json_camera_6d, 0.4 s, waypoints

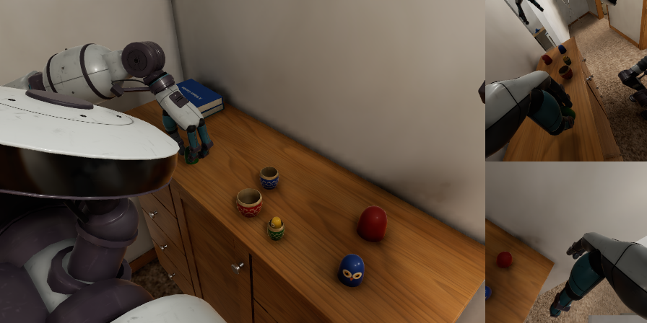R 380 58 452, 4 78 62, 72 -46 52, 119, tips 21 -13 152, 30 130 154, 6 130 155. L -139 -26 894, 5 78 63, -84 -31 45, 22, tips 23 -35 153, 34 -75 154, 9 -81 155. Base. Camera 608, -4 -78 -62
{"right": {"position": [0.380, 0.058, 0.452], "rotation": [-0.690, -0.427, 0.584, 0.722, -0.456, 0.520], "gripper": 0.119, "thumb": [0.021, -0.013, 0.152], "index": [0.030, 0.130, 0.154], "middle": [0.006, 0.130, 0.155]}, "left": {"position": [-0.139, -0.026, 0.894], "rotation": [-0.543, 0.547, -0.637, -0.838, -0.309, 0.450], "gripper": 0.022, "thumb": [0.023, -0.035, 0.153], "index": [0.034, -0.075, 0.154], "middle": [0.009, -0.081, 0.155]}, "base": [0.000, 0.000, 0.000]}

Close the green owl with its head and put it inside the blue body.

{"right": {"position": [0.380, 0.058, 0.452], "rotation": [-0.691, -0.428, 0.583, 0.722, -0.456, 0.520], "gripper": 0.119, "thumb": [0.021, -0.013, 0.152], "index": [0.030, 0.130, 0.154], "middle": [0.006, 0.130, 0.155]}, "left": {"position": [-0.083, -0.015, 0.825], "rotation": [-0.503, 0.557, -0.661, -0.863, -0.283, 0.419], "gripper": 0.007, "thumb": [0.024, -0.066, 0.142], "index": [0.031, -0.063, 0.150], "middle": [0.008, -0.063, 0.147]}, "base": [0.000, 0.000, 0.000]}
